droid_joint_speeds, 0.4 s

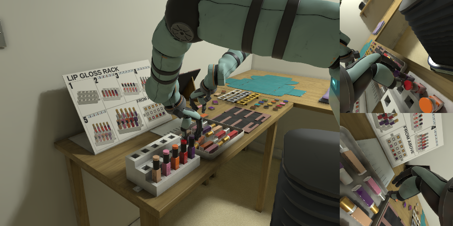R joints 80 63 -94 111 70 -98 119, 501 -287 93, -9 -33 -94, 96 -28 0, 21, tips 13 22 105, 18 56 106, 4 57 105. L joints 109 26 -124 79 -20 51 63, 443 -14 103, 0 1 -100, 54 84 1, 24, tips 12 -21 105, 18 -57 106, 3 -57 105. Torso joints 255. Base. Camera 224 652 466, 37 -85 -37, -92 -40 0

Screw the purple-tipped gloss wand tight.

[0.01, 0.00, 0.00, 0.00, 0.01, -0.01, 0.00, 0.73, 0.000, 0.000, 0.000, 0.000, 0.000, 0.000, 0.000, 0.000, 0.000, 0.26, 0.18, -0.21, 0.87, 1.13, -1.93, 1.43, 0.71, 0.000, 0.000, 0.000, 0.000, 0.000, 0.000, 0.000, 0.000, 0.000, -0.002, 0.000, 0.000, 0.000]
